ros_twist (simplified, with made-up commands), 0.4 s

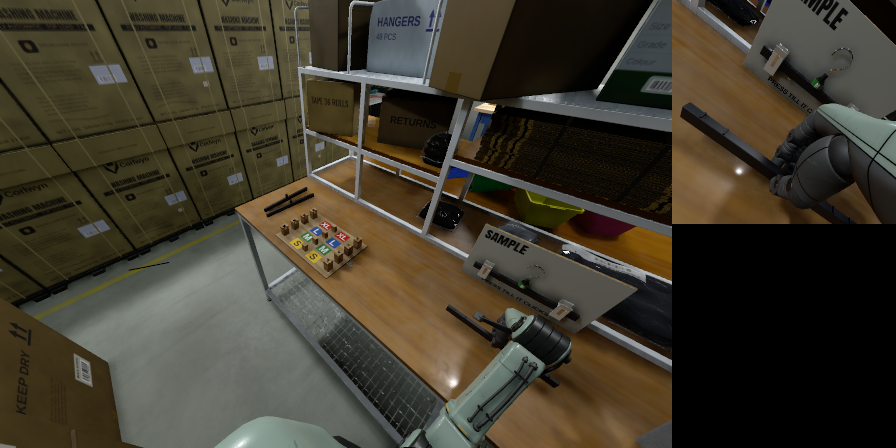R 639 13 47, 0 0 -100, 99 11 0, 6, tips 20 41 149, 30 67 150, 9 67 150, -14 51 67. Base. Head 52 40. Camera 83 67 736, 47 60 -64, 79 -62 0

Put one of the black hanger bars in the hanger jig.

twist: {linear: {x: -0.059, y: 0.178, z: 0.096}, angular: {x: 0.00, y: 0.00, z: 0.00}}
gripper: {position: 0.000}
thumb: {thumb_x: 0.000, thumb_y: 0.000, thumb_z: 0.000}
index: {index_x: 0.000, index_y: 0.000, index_z: 0.000}
middle: {middle_x: 0.000, middle_y: 0.000, middle_z: 0.000}
ring: {ring_x: 0.000, ring_y: 0.000, ring_z: 0.000}
cmd_vel: {linear: {x: 0.000, y: 0.000}, angular: {z: 0.000}}
head: {pan: 0.00, tilt: 0.00}
